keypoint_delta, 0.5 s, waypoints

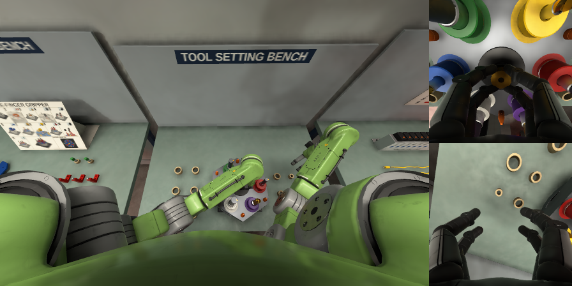R 442 676 275, 0 100 0, -87 0 -50, 67, tips 18 -41 147, 18 41 147, -18 41 147, -18 -41 147. L 133 744 181, 0 100 -1, 100 0 -3, 9, tips 20 12 145, 18 -13 146, -18 -10 146, -18 13 145. Base. Head 0 60. Camera 860, 0 87 50, 100 0 0

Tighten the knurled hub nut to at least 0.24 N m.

R500500500504500502496500498t500500500i500500500m500500500r500500500 L501497500503500503494500501t500503500i500497500m500499500r500501500 B500500500
